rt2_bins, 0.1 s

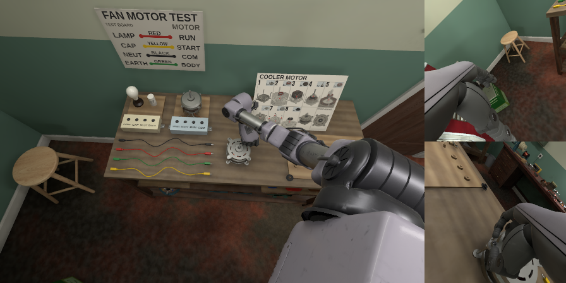R 265 -496 75, 1 1 -100, -87 50 -1, 6, tips 15 31 108, 22 61 110, 5 44 74, -11 40 66, -27 38 59. L 265 415 198, 0 0 -100, -99 -14 0, 96, tips 15 12 123, 26 -105 124, 5 -106 125, -16 -106 122, -40 -102 103. Base. Head -57 65. Camera 193 -51 953, 23 -35 -91, -84 -54 0

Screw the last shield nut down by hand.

0 129 128 127 128 128 128 255 128 128 128 128 128 128 128 128 128 128 128 128 128 128 128 128 128 128 128 128 128 0 128 128 128 128 128 128 128 128 128 128 128 128 128 128 128 128 128 128 128 128
